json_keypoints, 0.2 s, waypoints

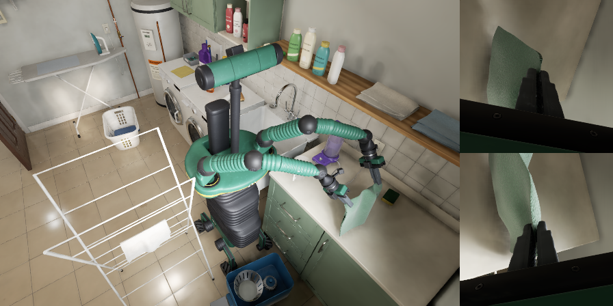R 618 297 1095, 57 45 -69, 77 0 63, 6. L 616 522 1109, 64 1 -77, 77 0 64, 4. Base. Camera 874 -567 2173, -59 38 -72, 55 84 -1
{"right": {"points": [550.0, 243.3, 1178.3, 608.1, 296.8, 1087.0, 628.0, 296.9, 1103.3]}, "left": {"points": [539.4, 521.4, 1201.3, 625.0, 522.5, 1116.4, 606.2, 522.4, 1100.8]}, "base": [0.0, 0.0, 0.000]}

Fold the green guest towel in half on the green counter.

{"right": {"points": [516.6, 242.6, 1150.4, 569.4, 295.8, 1056.0, 589.2, 295.9, 1070.2]}, "left": {"points": [502.5, 520.0, 1181.5, 580.9, 520.8, 1090.1, 564.7, 520.7, 1078.4]}, "base": [-0.1, 0.0, 0.000]}
